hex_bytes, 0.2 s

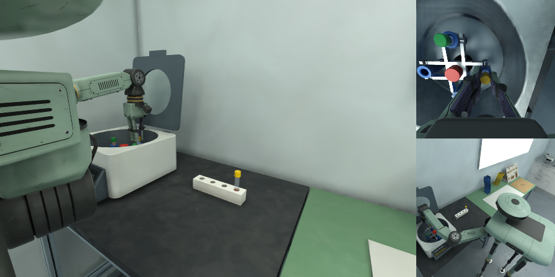R -297 244 853, 0 100 0, 54 0 84, 18. Base. Camera 385, 1 27 96, 100 -2 0

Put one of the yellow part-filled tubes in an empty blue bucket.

80080080080380381BAE0800800800
